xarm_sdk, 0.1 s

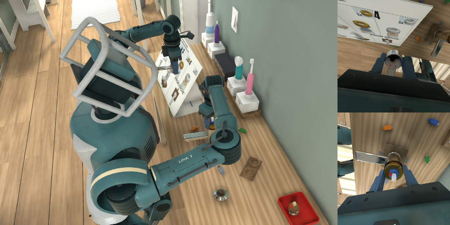R 395 143 142, 0 0 -100, 86 51 0, 48. L 288 388 264, -1 0 -100, 6 -100 0, 44. Base. Camera 163 -657 1062, 5 70 -71, 98 -16 -9
right.set_servo_cartesian([394.5, 143.5, 141.9, -179.9, 0.1, 120.5])
right.set_gripper_position(369)
left.set_servo_cartesian([287.8, 388.4, 263.5, -179.8, 0.3, 3.3])
left.set_gripper_position(340)
base.move(0.0, 0.0, 0.0)

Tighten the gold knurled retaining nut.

right.set_servo_cartesian([394.6, 143.5, 142.0, -179.9, 0.1, 113.9])
right.set_gripper_position(292)
left.set_servo_cartesian([287.8, 388.4, 263.8, -179.8, 0.3, 3.3])
left.set_gripper_position(264)
base.move(-0.2, -0.1, 0.0)
